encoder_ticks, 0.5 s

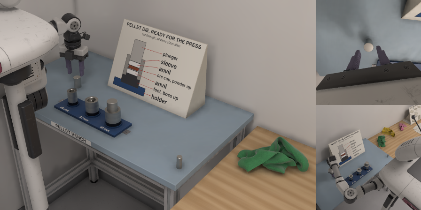R joints -82 94 88 102 86 92 142, 673 268 75, 0 1 -100, 32 -95 -1, 47. Torso joints 631. Base. Camera -449 -1058 992, 66 52 -54, 62 -79 0
1109,3114,3045,3204,3031,3092,3666,47,631,0,0,2048

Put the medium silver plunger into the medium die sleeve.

1113,3097,3067,3205,3053,3075,3664,47,631,0,0,2048
